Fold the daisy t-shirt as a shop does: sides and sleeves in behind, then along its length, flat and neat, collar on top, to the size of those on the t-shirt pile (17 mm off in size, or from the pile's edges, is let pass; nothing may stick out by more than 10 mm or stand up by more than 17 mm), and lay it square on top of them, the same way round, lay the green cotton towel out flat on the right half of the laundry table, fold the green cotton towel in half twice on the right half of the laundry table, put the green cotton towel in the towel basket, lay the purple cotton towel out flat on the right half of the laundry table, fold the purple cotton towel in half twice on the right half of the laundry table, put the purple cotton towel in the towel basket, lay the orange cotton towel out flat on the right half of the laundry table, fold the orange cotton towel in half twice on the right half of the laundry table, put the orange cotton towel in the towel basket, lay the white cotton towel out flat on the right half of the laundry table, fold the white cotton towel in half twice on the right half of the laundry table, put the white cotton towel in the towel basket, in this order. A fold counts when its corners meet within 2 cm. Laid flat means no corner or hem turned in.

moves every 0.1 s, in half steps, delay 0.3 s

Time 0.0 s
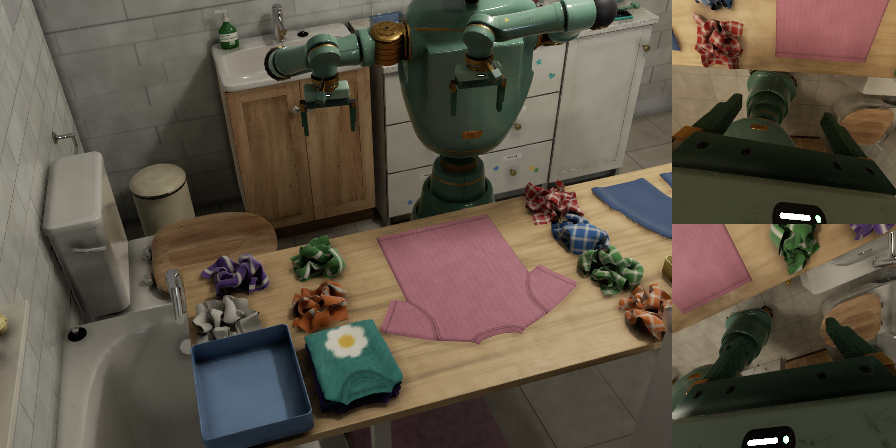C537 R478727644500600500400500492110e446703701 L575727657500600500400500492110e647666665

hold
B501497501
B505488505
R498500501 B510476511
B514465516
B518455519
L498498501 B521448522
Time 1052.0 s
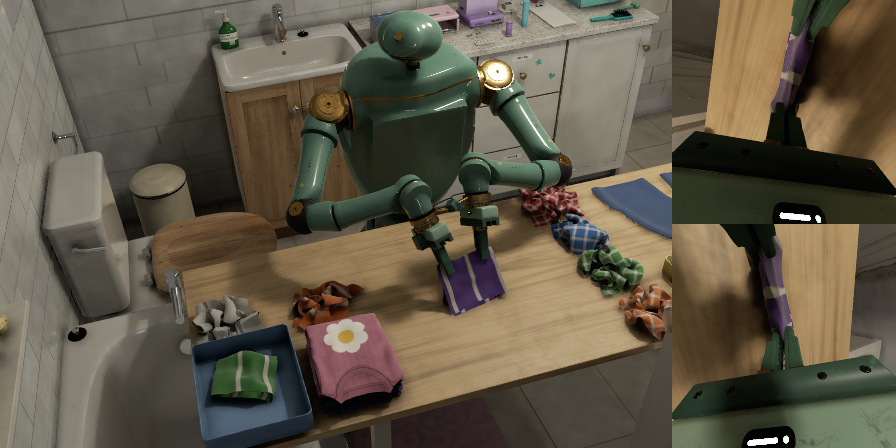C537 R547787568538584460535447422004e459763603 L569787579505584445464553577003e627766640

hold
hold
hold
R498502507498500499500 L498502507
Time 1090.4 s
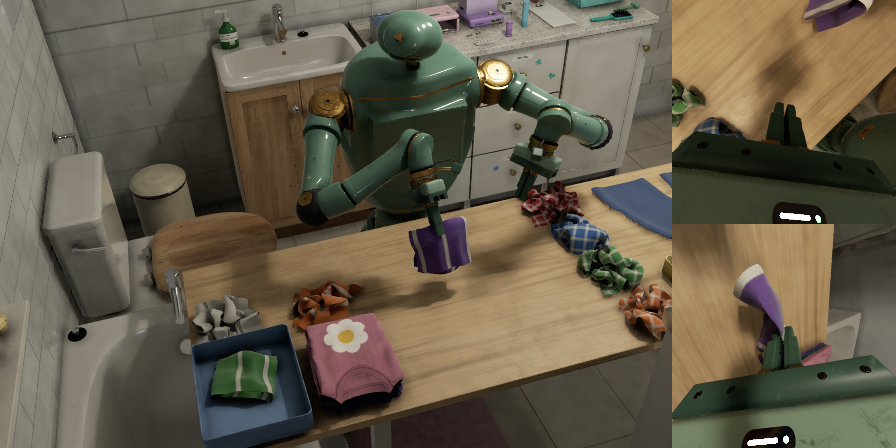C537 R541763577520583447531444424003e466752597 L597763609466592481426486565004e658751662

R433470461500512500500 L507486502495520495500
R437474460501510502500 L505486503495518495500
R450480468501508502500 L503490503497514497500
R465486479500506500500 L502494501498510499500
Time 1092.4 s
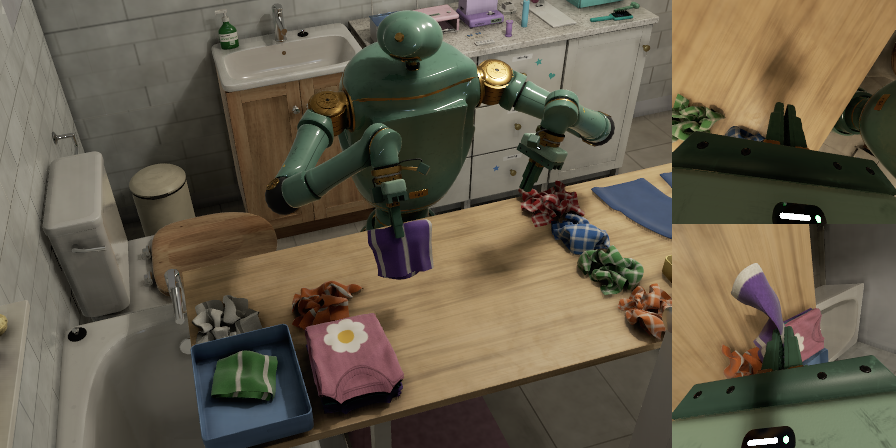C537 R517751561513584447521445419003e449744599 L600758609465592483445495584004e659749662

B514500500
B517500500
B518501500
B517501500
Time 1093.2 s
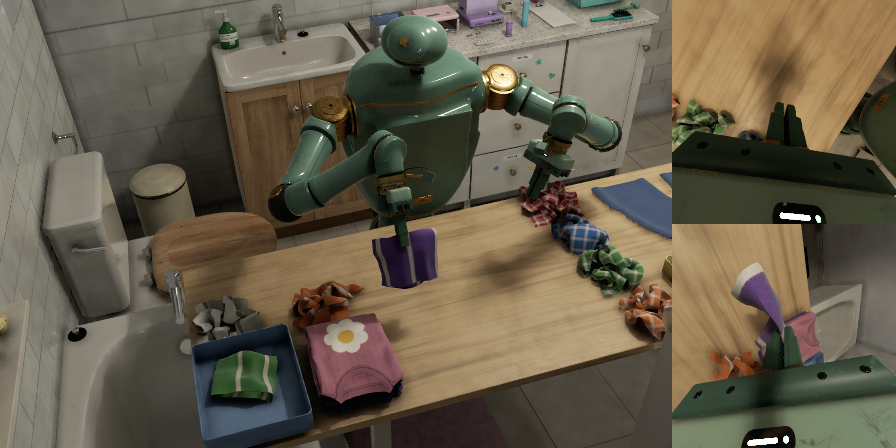C537 R519751553513584447521445419003e451744591 L602758601465592483445495584004e661749653

hold
hold
hold
hold
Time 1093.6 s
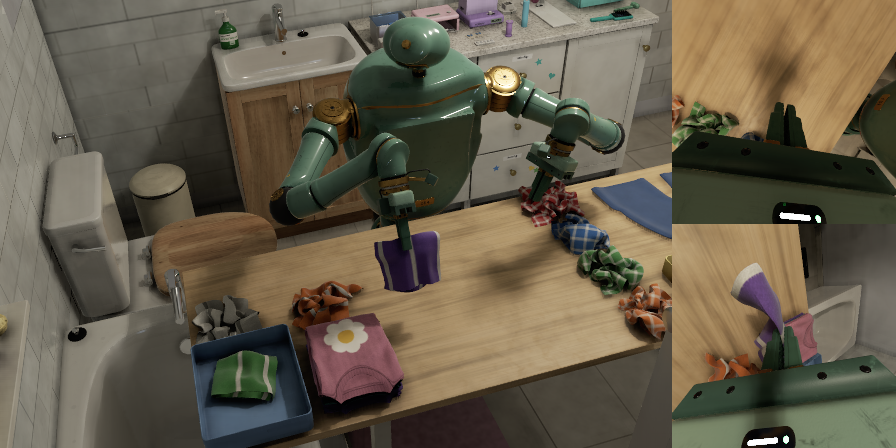C537 R520751550513584447521445419003e452744588 L603758599465592483445495583004e662749651

hold
hold
R481494491
R459490480498502499500
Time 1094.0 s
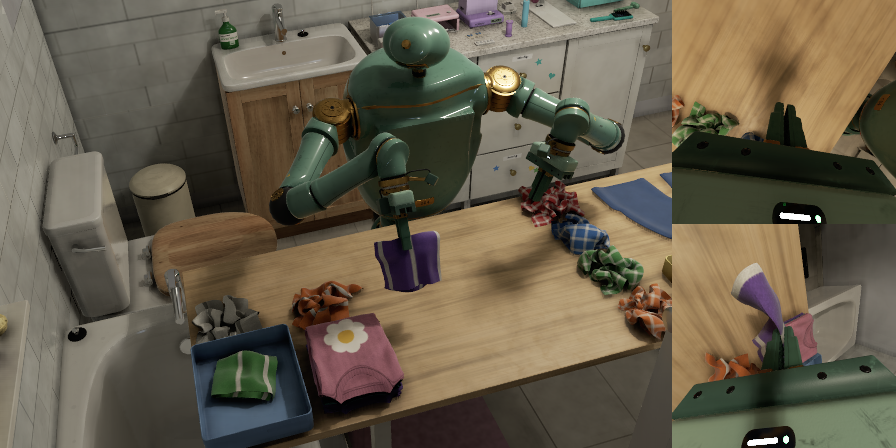C537 R520751550513584447521445419003e452744588 L603758599466592483445495583004e662749651

R441486469
R430482459496504499500
R425482455496504499500e469520521
R423484453494504500500
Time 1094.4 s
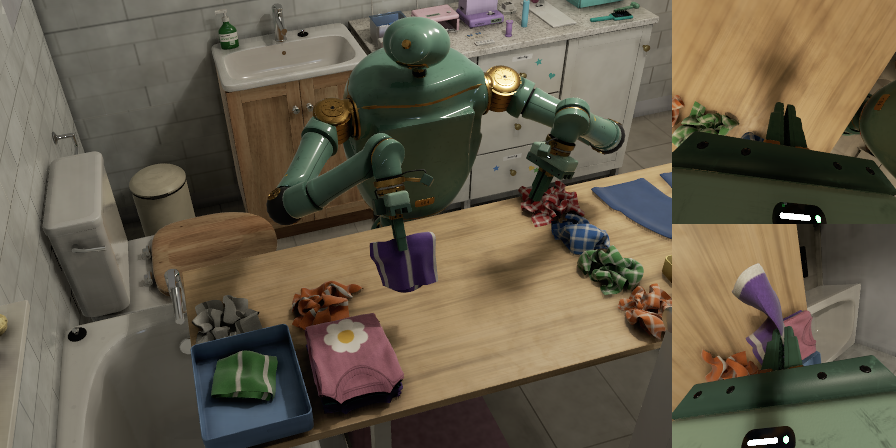C537 R516750548513583446520445419003e449744590 L603758599465592483445495583004e662749651

R420486452494504500500
R422486451496504499500
R423490447495504497500
R425494446493504498500e493520510
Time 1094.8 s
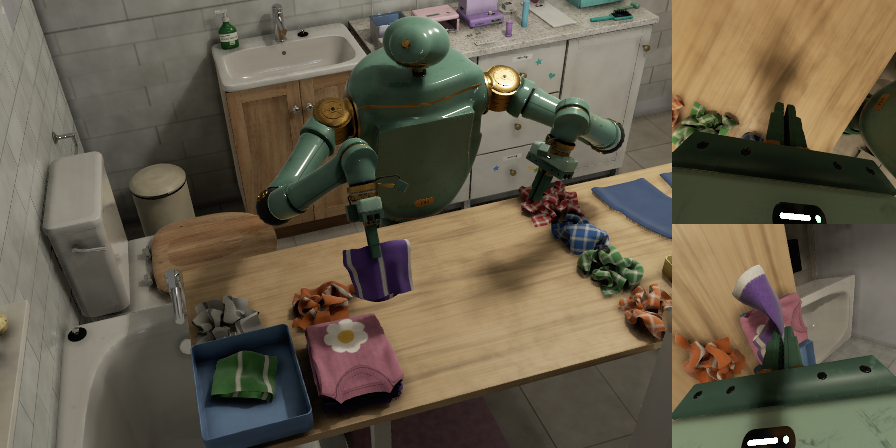C537 R498746538513581443518442421003e441748595 L603758599465592483445495583004e662749652

R425498448492504500500e496522509
R425498448492504500500
R425498446491504498500
R425498446491504498500
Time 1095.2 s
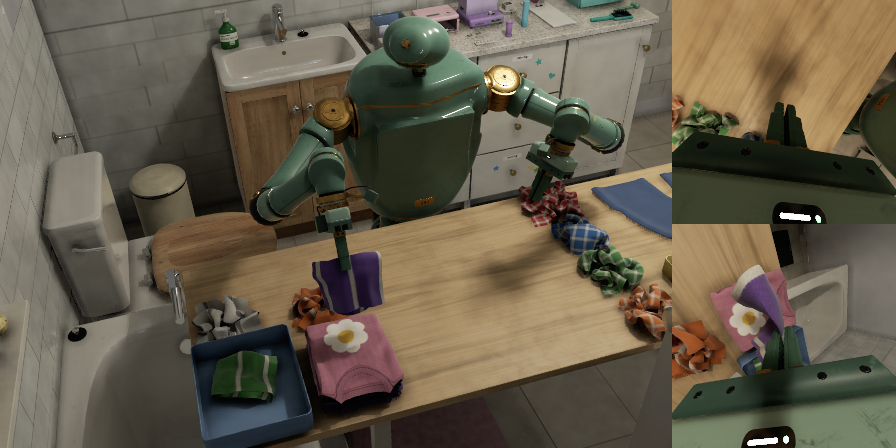C537 R484745528513579441516439422003e438750597 L603758599465592483445495583004e662749652

R425500448491504498500
R425500448489504499500
R427502446489504499500
R429504441489504499500
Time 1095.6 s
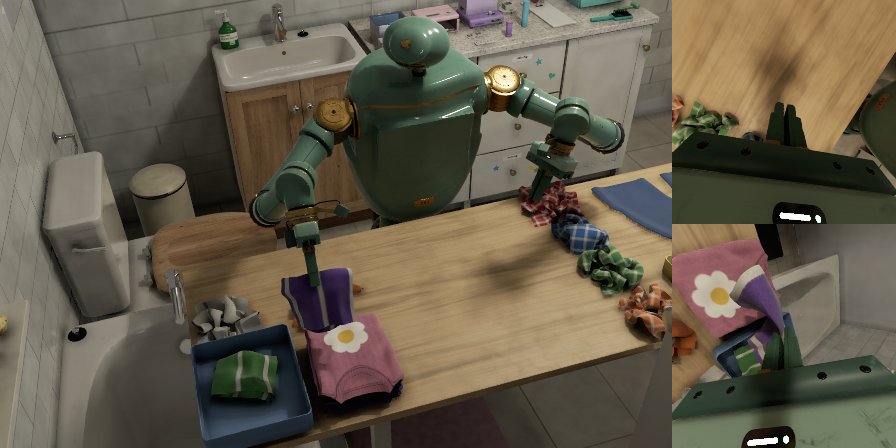C537 R467745517512576436514435425003e437753599 L603758599466592483445495583004e662749652

R433504438489504499500
R437504439487504499500
R447506444487504499500
R458508454489504499500
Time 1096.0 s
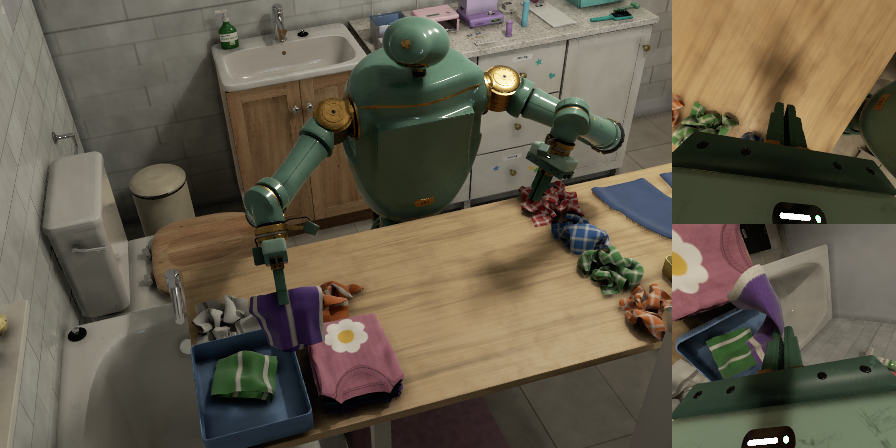C537 R452746505512572432511431429003e437752598 L603758599466592483445495583004e662749652

R463514456491502498500
R465522458492502500500
R472534460490502501500
R480540464489502499500
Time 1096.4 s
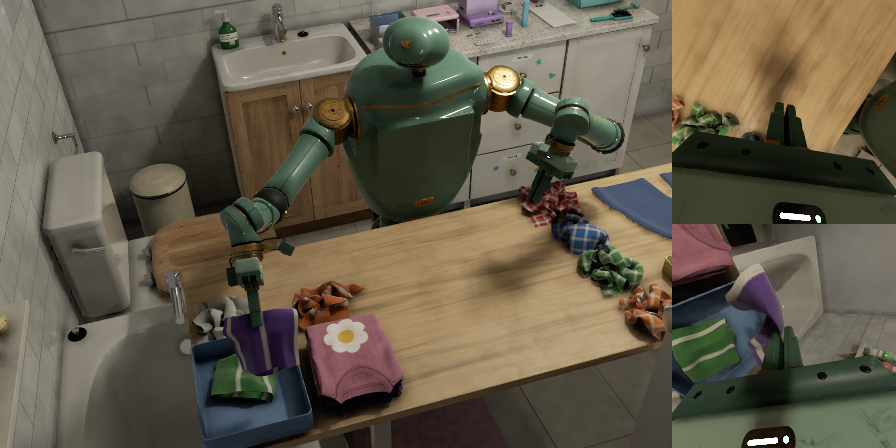C537 R439748493511567427509426434003e440748596 L603758599466592483445495583004e662749652

R486536473491502498500
R493526483494502500500
R500512492
hold
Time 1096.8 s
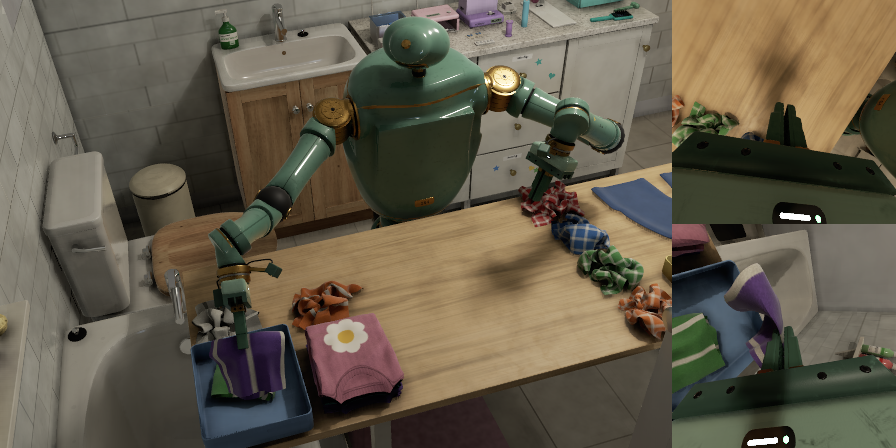C537 R433755485511563423509422438003e442746593 L603758599466592483445495583004e662749652

hold
hold
hold
hold
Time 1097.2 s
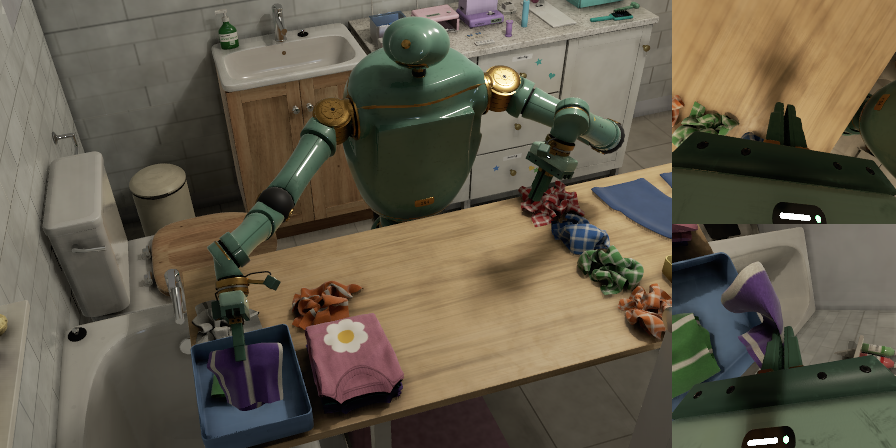C537 R432759482510561421508420440003e443746593 L603758599466592483445495583004e662749652

hold
hold
hold
hold
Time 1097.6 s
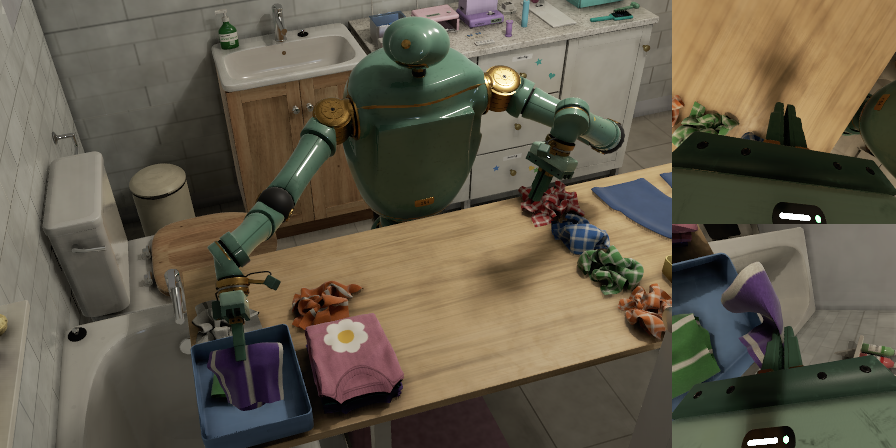C537 R432759482510561421508420440003e443746593 L603758599466592483445495583004e662749652

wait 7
R499510502
R499524502502500499500
R497536505
R496540507504500499500
R496542509504500501500
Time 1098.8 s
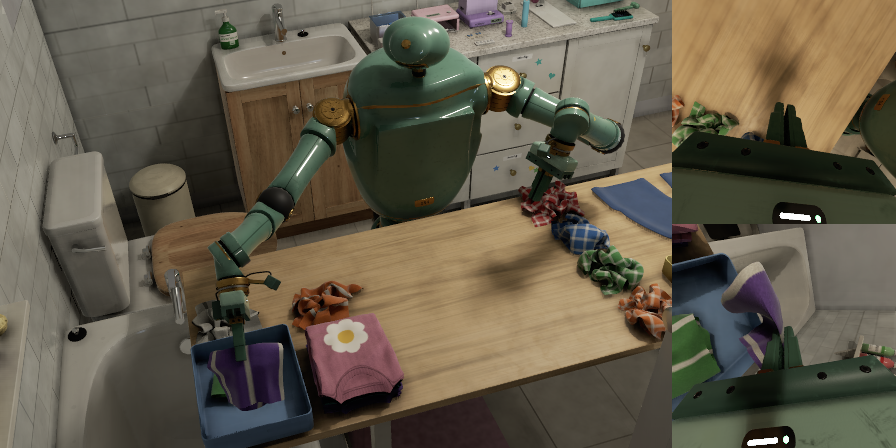C537 R432759482510561421508420440003e443746593 L603758599466592483445495583004e662749652

R499542511504500501500
R499540513506500500500
R497534513506500500500
R495524518507500502500
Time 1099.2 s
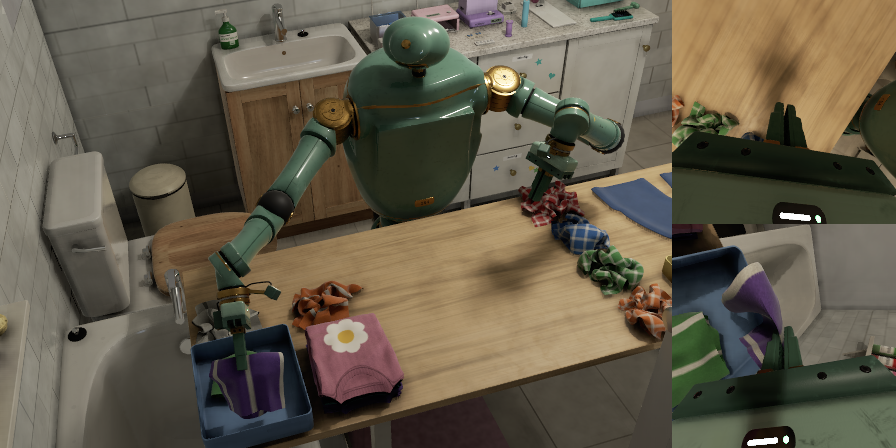C537 R431768483510563423508422438003e443750594 L603758599466592483445495583004e662749652

R492518525507500502500
R494516531506500500500
R495518533506500500500
R494520531506500500500
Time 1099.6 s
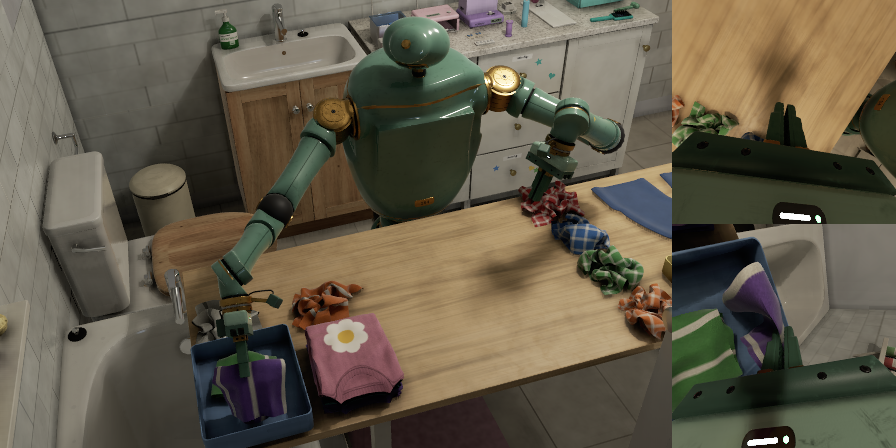C537 R431776486509566426509425434003e442753596 L603758599466592483445495583004e662749652

R495524526508500500500
R495520520
R497514513504500501500
hold
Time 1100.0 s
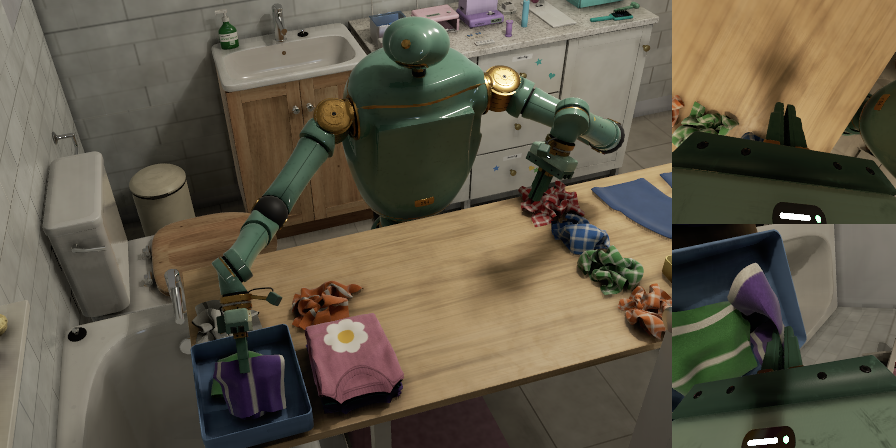C537 R430780492509570429509428431003e438758601 L603758599465592483445495583004e662749652

hold
hold
hold
R501498502
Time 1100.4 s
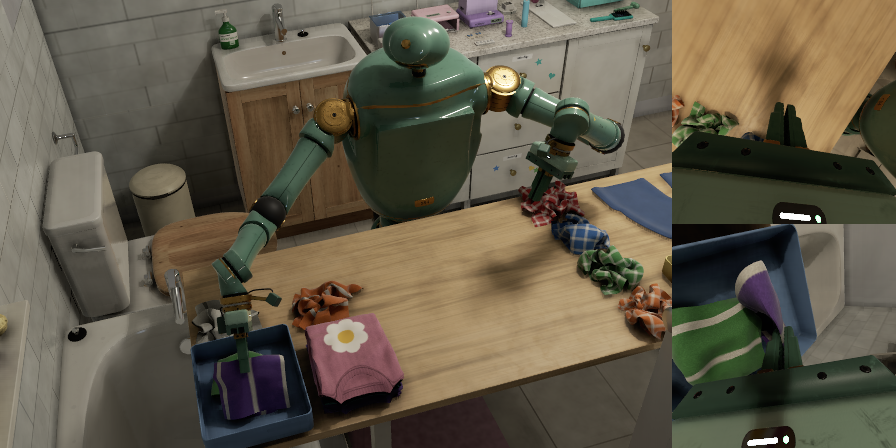C537 R429783495509572431509431428003e436759603 L603758599466592483445495583004e662749652

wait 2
R504498505502500499500
R509496510
R511496516504502501500
R511494518506502500500
R510496520508502500500
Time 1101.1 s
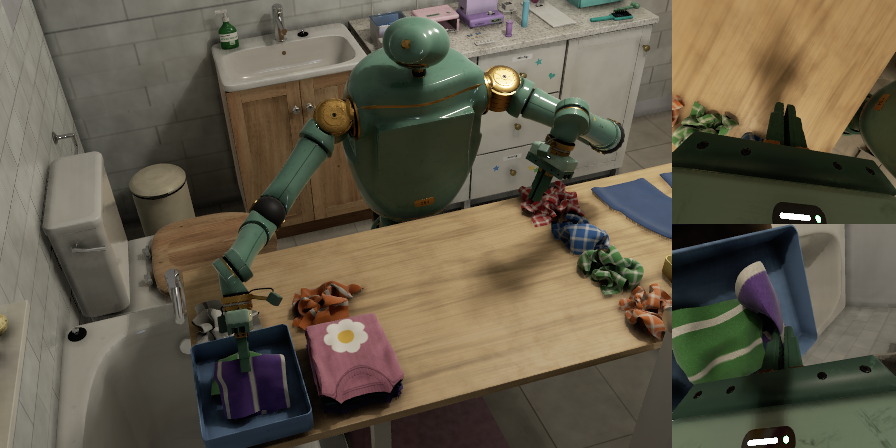C537 R430783496509573432509431428003e436760603 L603758599466592483445495583004e662749652

R510498522509504502500e500508506
R506500523507504502500
R505500524506504500500
R502502520506504500500
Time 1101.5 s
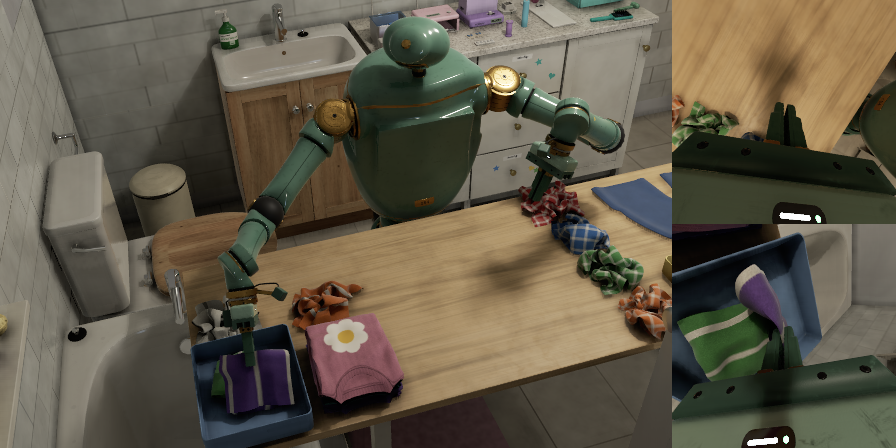C537 R432782500507576435508435425003e435761605 L603758599466592483445495583004e662749652

R502502514
R502502508504500499500
hold
hold
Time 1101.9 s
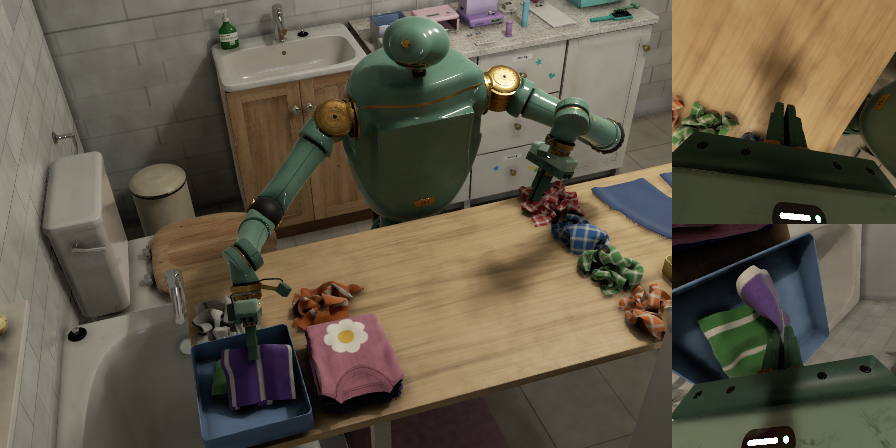C537 R433783504504579438506438422003e434762607 L603758599466592483445495583004e662749652

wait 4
R500502506
R499504511500498500500
R496508516
R495510518502496499500
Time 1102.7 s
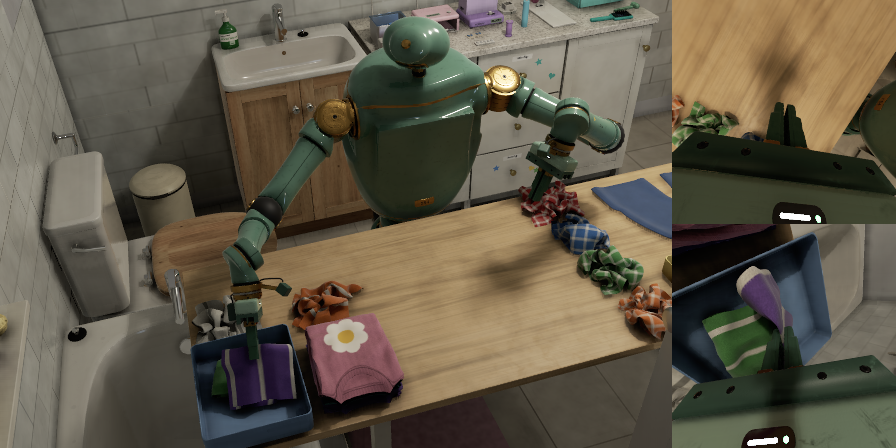C537 R433783504505579439506439421003e434762607 L603758599466592483445495583004e662749652

R497512518502496499500
R496514516502496501500
R496516516502496501500
R494516516502496499500
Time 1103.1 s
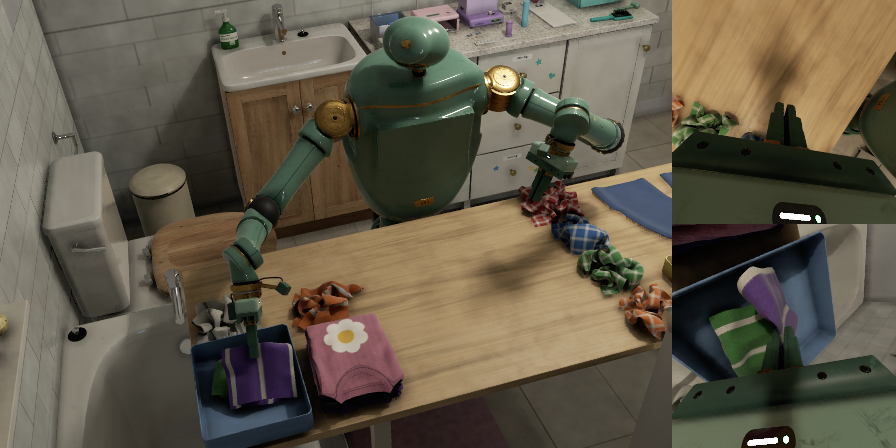C537 R433785507506579440508439421003e432764610 L603758599466592483445495583004e662749652

R492518515502496499500
R491518513
R493514510502498499500
R496508507502498499500
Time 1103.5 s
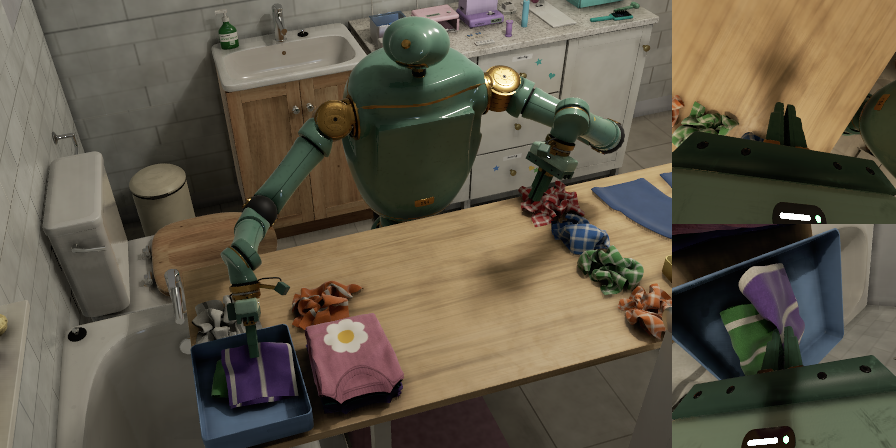C537 R432788510507580441510440420003e430765613 L603758599465592483445495583004e662749652

hold
hold
hold
hold
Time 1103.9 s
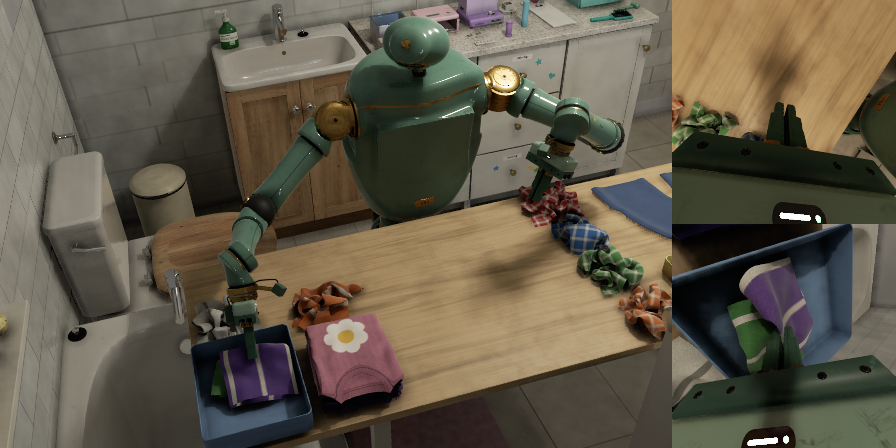C537 R430791512509581442512441420003e428766614 L603758599466592483445495583004e662749652

hold
R499504502
R497508503502500501500
R495512504504500501500
R493512506504500501500
R491512507504500501500
R491512507504500501500
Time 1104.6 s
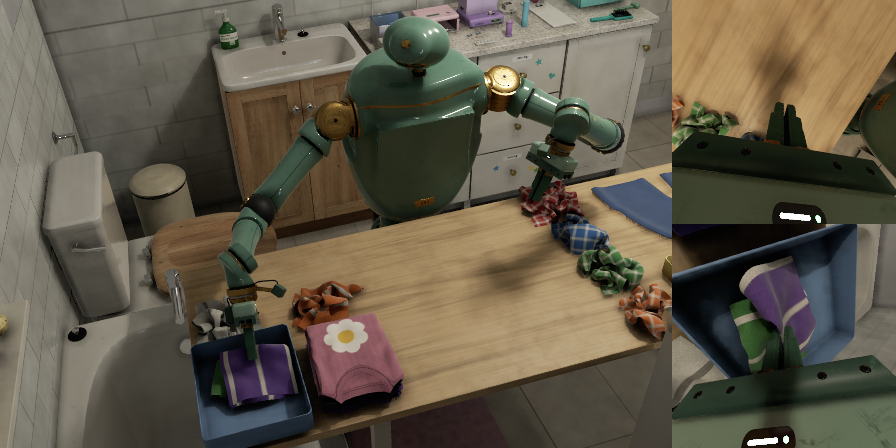C537 R430793513508581443512442419003e428766615 L603758599466592483445495583004e662749652

R493510504504500501500
R495508504
hold
hold
